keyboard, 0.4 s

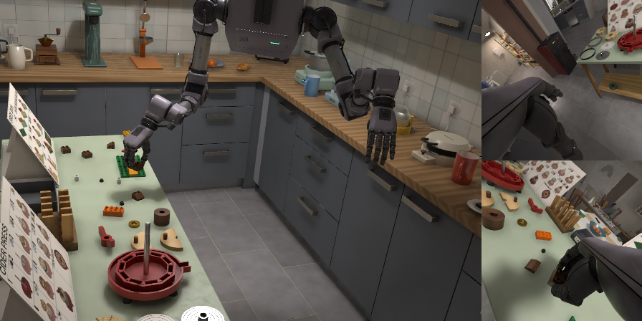R -291 789 1678, 0 100 -1, -65 -1 -76, 25, tips 15 26 124, 22 66 125, 5 66 125, -12 41 57, -27 39 53. L 445 551 1407, 0 100 0, 17 0 99, 96, tips 15 12 123, 26 -105 124, 5 -106 125, -16 -106 122, -40 -102 103. Base. Camera 1730, 4 40 92, 99 -10 0

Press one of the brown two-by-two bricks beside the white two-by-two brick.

R> a24 w69 e16 x15 ring 0 2 -1
